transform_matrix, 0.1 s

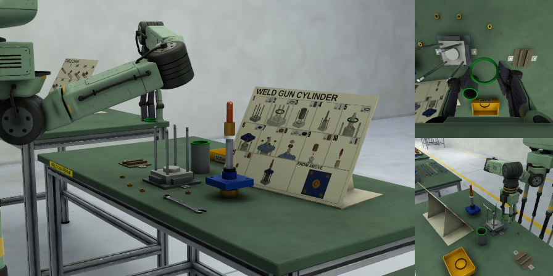R 671 183 179, 1 0 -100, 1 100 0, 58. Base. Camera -193 -1353 408, 56 81 -17, 82 -57 0
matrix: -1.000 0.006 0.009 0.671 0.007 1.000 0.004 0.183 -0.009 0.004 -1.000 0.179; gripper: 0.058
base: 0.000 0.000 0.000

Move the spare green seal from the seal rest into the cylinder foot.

matrix: -1.000 0.007 0.002 0.668 0.007 1.000 -0.002 0.133 -0.002 -0.002 -1.000 0.201; gripper: 0.054
